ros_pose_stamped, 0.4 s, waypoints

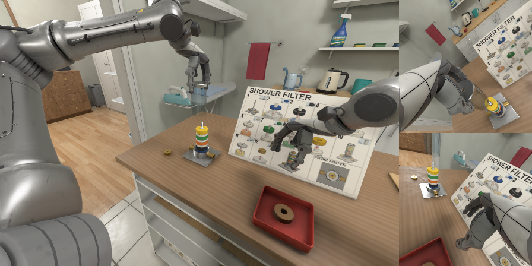R 581 67 1004, -16 20 -97, 76 64 0, 68, tips 12 9 134, 26 92 136, 7 93 136, -11 43 71. L 581 379 1167, 3 0 -100, -100 0 -3, 50, tips 13 -15 134, 26 -82 135, 6 -81 135, -11 -46 60. Head 35 28. Camera 130 55 1281, 72 51 -47, 58 -81 0
right_pose: {position: {x: 0.5809, y: 0.0674, z: 1.0044}, orientation: {x: -0.418, y: -0.899, z: -0.057, w: 0.117}}
right_gripper: {position: 0.0676}
right_thumb: {thumb_x: 0.0117, thumb_y: 0.0088, thumb_z: 0.1339}
right_index: {index_x: 0.0257, index_y: 0.0923, index_z: 0.1358}
right_middle: {middle_x: 0.0072, middle_y: 0.0929, middle_z: 0.1355}
right_ring: {ring_x: -0.0106, ring_y: 0.0433, ring_z: 0.0713}
left_pose: {position: {x: 0.5809, y: 0.3788, z: 1.1666}, orientation: {x: -0.707, y: 0.707, z: -0.011, w: 0.012}}
left_gripper: {position: 0.0504}
left_thumb: {thumb_x: 0.0127, thumb_y: -0.0150, thumb_z: 0.1340}
left_index: {index_x: 0.0255, index_y: -0.0819, index_z: 0.1353}
left_middle: {middle_x: 0.0063, middle_y: -0.0812, middle_z: 0.1349}
left_ring: {ring_x: -0.0110, ring_y: -0.0463, ring_z: 0.0599}
head: {pan: 0.619, tilt: 0.487}

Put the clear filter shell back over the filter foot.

right_pose: {position: {x: 0.5805, y: 0.0676, z: 1.0043}, orientation: {x: -0.418, y: -0.899, z: -0.057, w: 0.116}}
right_thumb: {thumb_x: 0.0115, thumb_y: 0.0090, thumb_z: 0.1338}
right_index: {index_x: 0.0257, index_y: 0.0927, index_z: 0.1358}
right_middle: {middle_x: 0.0071, middle_y: 0.0922, middle_z: 0.1355}
right_ring: {ring_x: -0.0106, ring_y: 0.0436, ring_z: 0.0706}
left_pose: {position: {x: 0.5788, y: 0.3622, z: 1.1544}, orientation: {x: -0.707, y: 0.707, z: -0.012, w: 0.011}}
left_gripper: {position: 0.0356}
left_thumb: {thumb_x: 0.0135, thumb_y: -0.0314, thumb_z: 0.1320}
left_index: {index_x: 0.0245, index_y: -0.0727, index_z: 0.1341}
left_middle: {middle_x: 0.0063, middle_y: -0.0730, middle_z: 0.1329}
left_ring: {ring_x: -0.0109, ring_y: -0.0454, ring_z: 0.0604}
head: {pan: 0.616, tilt: 0.487}
